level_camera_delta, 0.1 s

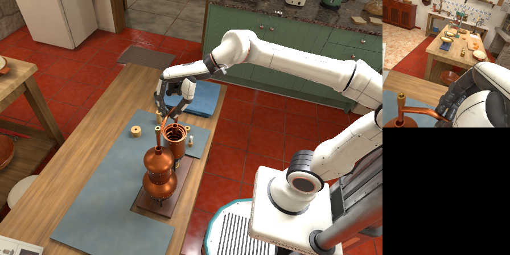R -29 576 563, -22 93 -30, -93 -10 36, 7, tips 21 51 176, 33 79 178, 8 79 178, -14 60 80, -31 60 72. Base. Camera 998, 6 75 66, 100 -7 0

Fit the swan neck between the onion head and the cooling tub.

R500503499499500500493t501513496i498494498m500494497r500500500l501500500 B500500500
